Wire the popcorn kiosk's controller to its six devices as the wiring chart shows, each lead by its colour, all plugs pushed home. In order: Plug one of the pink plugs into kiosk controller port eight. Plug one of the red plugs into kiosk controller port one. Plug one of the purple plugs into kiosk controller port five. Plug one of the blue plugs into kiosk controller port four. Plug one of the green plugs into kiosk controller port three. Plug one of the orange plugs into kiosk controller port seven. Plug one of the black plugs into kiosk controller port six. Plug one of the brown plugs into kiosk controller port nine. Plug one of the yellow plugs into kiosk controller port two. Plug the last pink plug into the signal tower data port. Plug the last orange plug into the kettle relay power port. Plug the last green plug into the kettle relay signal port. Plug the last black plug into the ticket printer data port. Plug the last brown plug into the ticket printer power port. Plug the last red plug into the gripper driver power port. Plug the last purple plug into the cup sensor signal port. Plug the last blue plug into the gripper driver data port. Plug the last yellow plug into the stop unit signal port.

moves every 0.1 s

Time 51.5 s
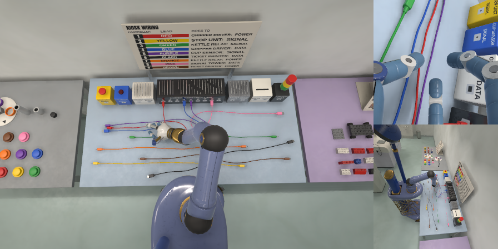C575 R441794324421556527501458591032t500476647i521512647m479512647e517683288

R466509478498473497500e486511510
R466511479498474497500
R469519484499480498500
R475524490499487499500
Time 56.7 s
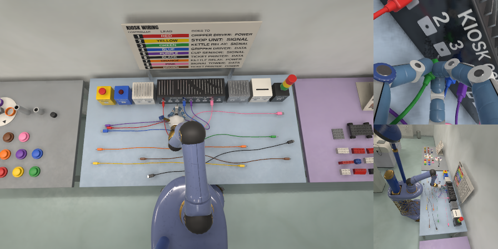C575 R479799357498545589587457523004t500488644i504501641m490509645e499692294

R499501500504501501500t499512493
R498502501507503501500t499513493
R498501504506502501500
R499500506
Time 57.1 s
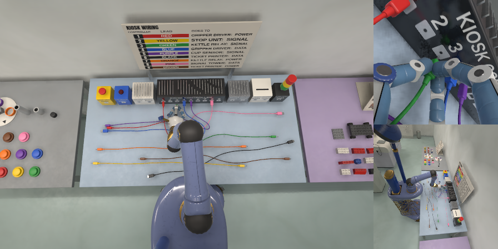C575 R479799358500538592588457518004t500488645i504501641m490508645e497697296

R501500506t499513493i500500501
R501500506
R500499507
R500499507
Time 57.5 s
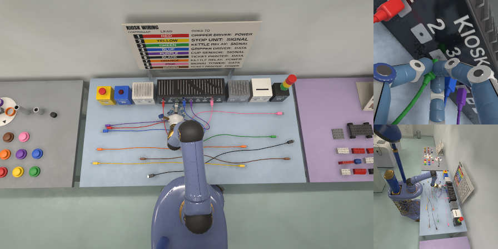C575 R479799361500538592588457518004t500488645i504501642m490508645e497697296

hold
R500500503t499515491i497499498m514482488
Rt499517489i495497496m516480485
Rt499519488i493496495m518479483
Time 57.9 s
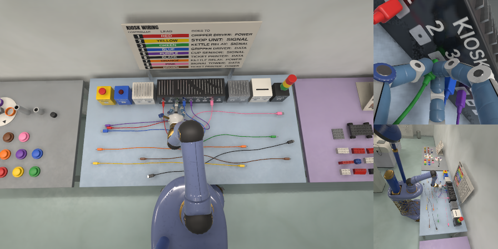C575 R479799361500538592588457518003t500488644i504501642m490508645e497697296

Rt499520487i492495494m520478481
R500500504t499521487i491495494m521478480
R500501507t499521487m521477480
R500501510t499520487
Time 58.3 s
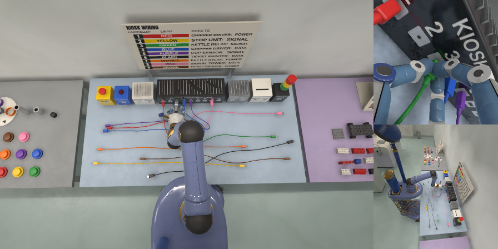C575 R479799362500538592588457518003t500488644i503501641m490508645e498697297

R500501513
R500501512t499519488i492495495
Rt500518490i484491487m524483482
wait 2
R500501505t500516492i486492489m522484484
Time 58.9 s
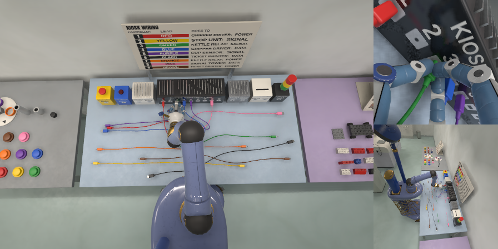C575 R479799363500539592588457518003t500489644i503502641m490509645e498697297

R500502502t500507497i496498497m512490493
R500502502t500497502i508505504m499497500
R500501502t500493503i512507506m494500502
R500500501t500493503i514508506m493499502
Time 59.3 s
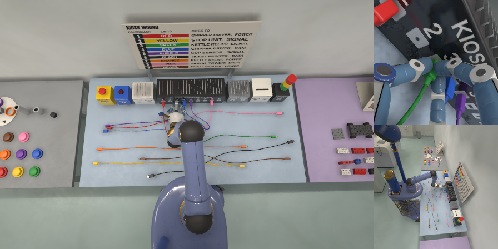C575 R479800363500538592588457518006t500487645i506503642m490510645e498698297

R500498499t500494501i509505503m493499501
R500490492t500498500i503502501
R497482484500499500500t500499500i502501500m495500501
R483482476499491499500t500495500i504503500m494503500
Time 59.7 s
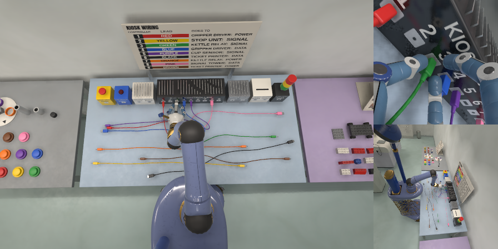C575 R479797361500538592588457518022t500481647i516509647m483509647e498693295

R467487470498483498500m496503500
R457492468497478498500t500496500m498502500
R451495467497474498500i502501500m500501500
R448496466497473498500
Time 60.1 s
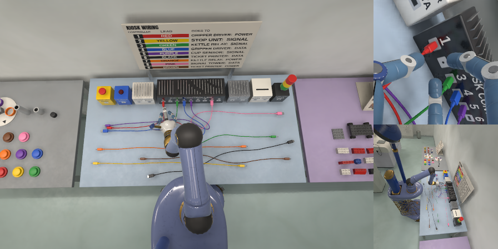C575 R460791346473542587577455546032t500476647i520512647m479512647e495686291

R448497466496472497500
R447498468496472497500
R446500468497472497500
R447502469497472497500
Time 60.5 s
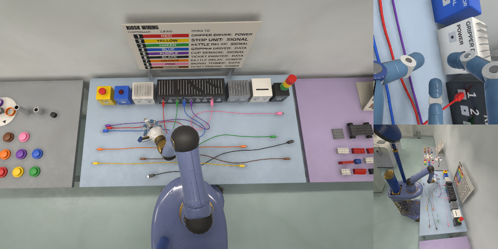C575 R439791333447547570554455571032t500476647i521512647m479512647e492683287

R447503469497472497500
R446504468497472497500
R446505468497472497500
R444506467497471497500e488508502
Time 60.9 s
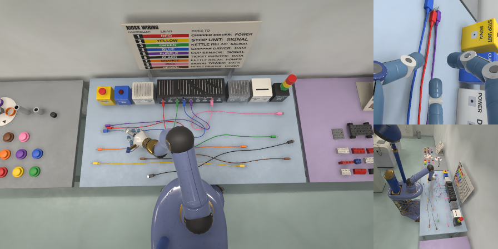C575 R412793316425553539515457589032t500476647i521512647m479512647e488683287

R445507467498471496500e487512504
R445508467498472496500
R447510469498473496500
R457517478499480497500
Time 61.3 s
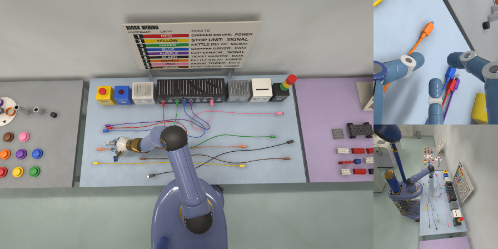C575 R388797300419558505476459588032t500476647i521512647m479512647e482691290

R471523488499489499500
R485517494499495500500
R495506498
hold
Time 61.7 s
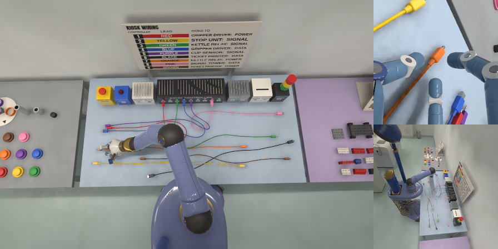C575 R381803297419559496467460585032t500476647i521512647m479512647e480700294

hold
R485507504t500501500i499499500m501500500
R472514506500501500500t500504498i495497498m506497498
R475516504t500502500i498499500m502499500
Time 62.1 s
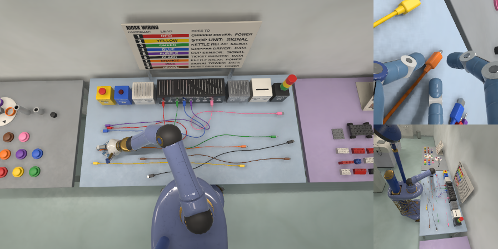C575 R375806298419559496467461586030t500477647i520511647m480511647e476705294

R485514502t500504499i496498498m504498498
R494508501t500499501i501501501m499501501
Rt500499502i499499501m500499501
Rt500503502i494497501m504496502
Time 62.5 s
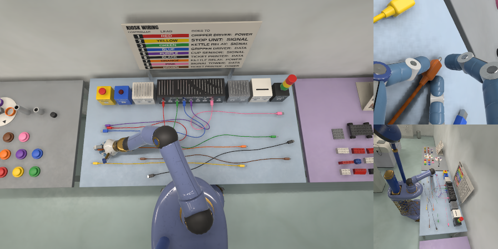C575 R371809298419559496467460586021t500483644i518510646m485511645e473709294

Rt500500502i497498500m500498501
Rt500502499i492495496m505494497
R500503501t500506497i487492492m511490493
R500500501t500509495i484491490m515488490
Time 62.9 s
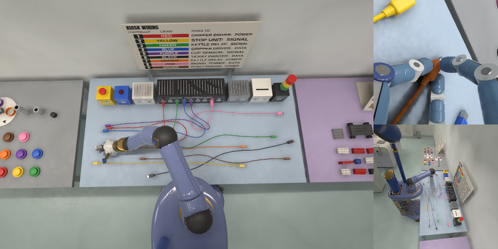C575 R371809298419559496467460586010t500487644i510506644m489509645e473709294

R500495501i488493493m513489491
R500489500t500510496i493496497
R500486500t500506498i500500501m507492495
R500490500
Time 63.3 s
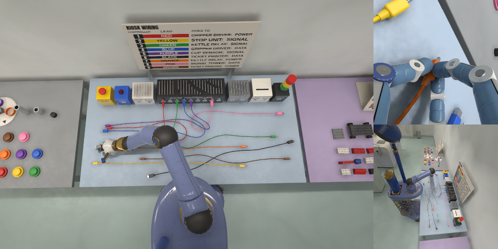C575 R371806298419559497467460586005t500487644i504502641m490509645e474706294

R500496500
hold
hold
R504483501500504500500t500510495i496497497m511489493e494476488
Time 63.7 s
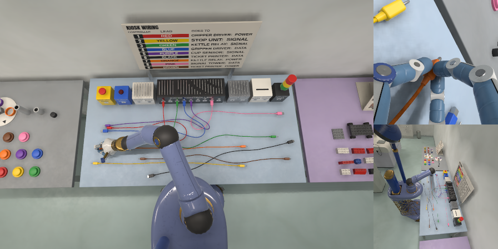C575 R371805298419559497467460586006t500487645i505503642m490509645e474705294

R512468503501509501500t500511494i495496496m512488492e494457479
R531470509501510501500t500512493i493496495m513487491e509458484
R550482516501510501500t500514492i491495494m515486489e525469493
R560489520500510502500t500515491i490494493m517485487e533477498
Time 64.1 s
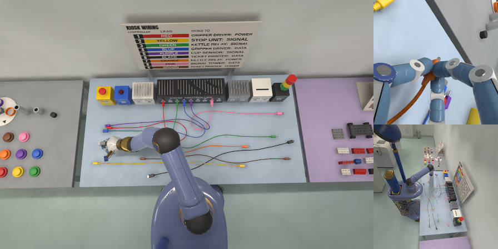C575 R383794303419558508480459589004t500488644i504502641m490509645e478689288

R562491520500509502500t500516491i489493492m518484486
R563493521500509502500
R564495522501510502500m518483486
R564495522501511502500
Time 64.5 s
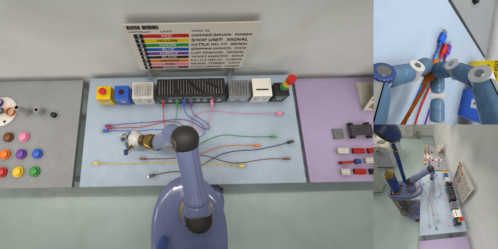C575 R407791311419556519493458591003t500488644i503501641m490508645e494682287

R563495521501511502500
R563497521500513502500t500516490i491495493e532492496
R563498520500515502500
R563499520501517502500
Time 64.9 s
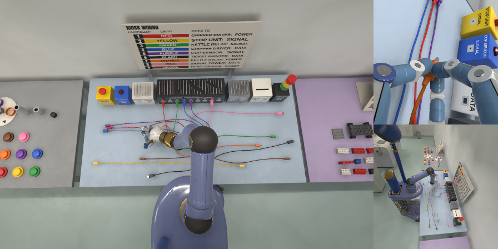C575 R438788322423553537514458590003t500488644i503501640m490508645e509678286

R562500520502519502500
R562501520502521502500i491495494m517482485
R561503520501523501500
R561505520501524501500
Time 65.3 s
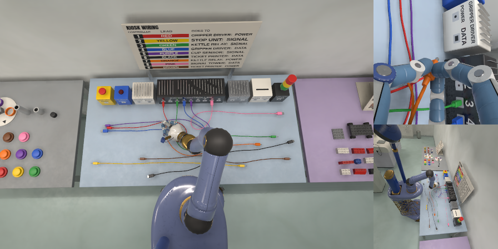C575 R465789332437550559541457580003t500488644i503501640m489508645e520678284

R561506521502526501500e514506501
R560506521502527501500e510508503
R561507521502528501500e510509504
R560508521502529502500
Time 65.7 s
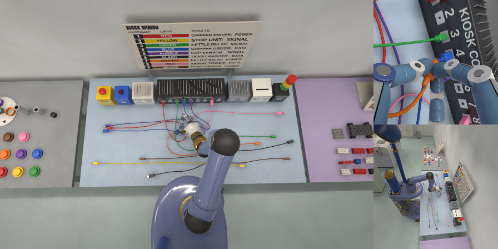C575 R493791342463548580569456558003t500488644i503501640m489508645e526682285

R558509521502528502500t499517490i493495495m517481485
R552511522501526501500
R545513524501522500500
R526513525501514500500
